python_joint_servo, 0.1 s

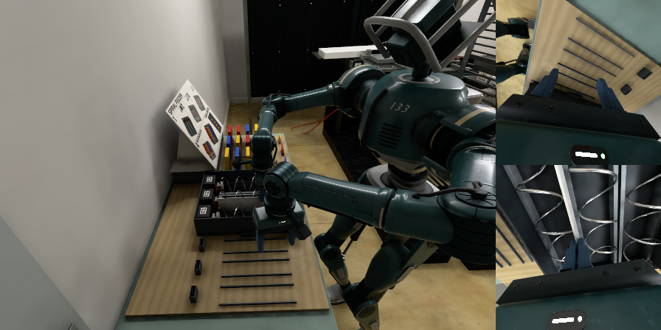R joints 77 22 -85 92 -102 91 82, 464 -57 93, 0 -1 -100, -22 -98 1, 2. L joints 98 42 -103 95 -84 79 144, 497 186 148, 3 -6 -100, 100 4 3, 72. Torso joints 431. Base. Camera 640 605 678, -16 -82 -55, -97 22 -5
right.servo_j([1.349, 0.390, -1.486, 1.605, -1.780, 1.582, 1.424])
right.gripper.move(0.002)
left.servo_j([1.709, 0.728, -1.793, 1.656, -1.465, 1.370, 2.516])
left.gripper.move(0.072)
torso.move(0.431)
base.move(0.000, 0.000, 0.000)

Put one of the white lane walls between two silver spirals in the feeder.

right.servo_j([1.341, 0.390, -1.491, 1.601, -1.788, 1.573, 1.423])
right.gripper.move(0.000)
